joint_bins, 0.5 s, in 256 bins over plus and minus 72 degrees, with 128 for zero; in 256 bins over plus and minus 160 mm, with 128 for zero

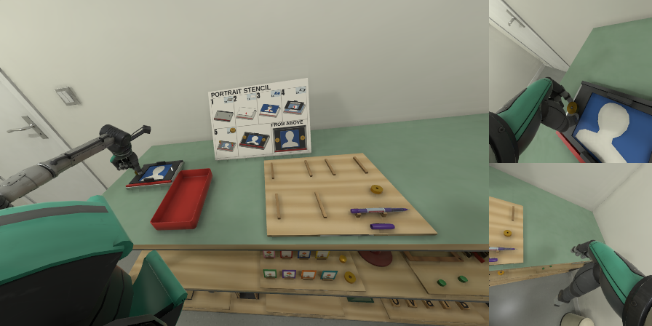R joints 94 52 -49 112 -113 102 -132, 532 -199 242, 0 0 -100, 100 0 0, 96, tips 15 -12 123, 21 106 124, 4 106 125, -13 107 122, -28 104 102. L joints 103 113 -95 80 56 -70 69, 250 809 39, 0 0 -100, 8 -100 0, 14, tips 14 -27 123, 15 -66 125, 7 -45 69, -10 -42 62, -21 -40 56. Torso joints 171. Base. Head 41 26. Camera 167 60 409, 56 59 -58, 64 -76 -14

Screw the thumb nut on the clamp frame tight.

128 128 128 128 128 128 128 255 128 128 128 128 128 128 128 128 128 128 128 128 128 128 128 128 128 128 128 128 128 128 0 125 121 127 131 136 126 128 128 128 128 128 128 128 128 128 128 128 128 128 128 128
